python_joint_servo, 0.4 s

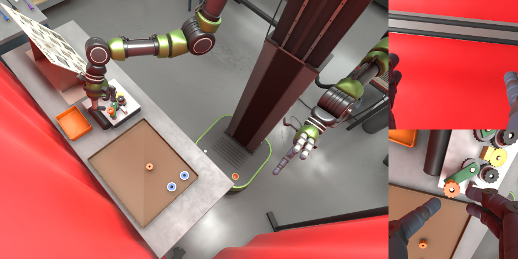R joints 29 13 87 27 -75 132, 539 -429 1019, -6 -2 -100, -95 -30 6, 31, tips 0 -24 146, 12 24 146, -12 24 147. L joints -7 -55 140 -11 -32 13, 359 214 1216, 100 0 7, 7 0 -100, 126, tips 0 75 145, 12 -74 147, -12 -74 147. Torso joints 839. Base. Camera 722 125 1857, -36 -24 -90, -67 74 7
right.servo_j([0.506, 0.221, 1.527, 0.464, -1.307, 2.308])
right.gripper.move(0.031)
right.move_thumb(0.000, -0.024, 0.146)
right.move_index(0.012, 0.024, 0.146)
right.move_middle(-0.012, 0.024, 0.147)
left.servo_j([-0.117, -0.963, 2.449, -0.185, -0.552, 0.229])
left.gripper.move(0.126)
left.move_thumb(0.000, 0.075, 0.145)
left.move_index(0.012, -0.074, 0.147)
left.move_middle(-0.012, -0.074, 0.147)
torso.move(0.839)
base.move(0.000, 0.000, 0.000)

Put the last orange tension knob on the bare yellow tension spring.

right.servo_j([0.454, 0.187, 1.570, 0.442, -1.294, 2.360])
right.move_index(0.012, 0.023, 0.146)
left.servo_j([-0.115, -0.964, 2.450, -0.181, -0.551, 0.225])
base.move(0.000, -0.022, 0.000)
